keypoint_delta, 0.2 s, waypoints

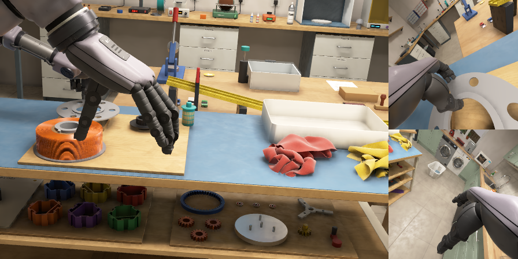R -78 236 601, 0 100 0, 100 0 -3, 96, tips 15 -12 123, 26 105 124, 5 106 125, -16 106 122, -40 102 103. L -329 495 1556, -1 100 3, 23 3 -97, 52, tips 15 -14 124, 24 -81 125, 5 -82 125, -11 -40 59, -27 -38 54. Base. Camera 557, 2 35 94, 100 -6 0

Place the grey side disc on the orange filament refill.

R500500500 L501499501496499514503501484t502475495i499513498m500513497r500499498l500499498
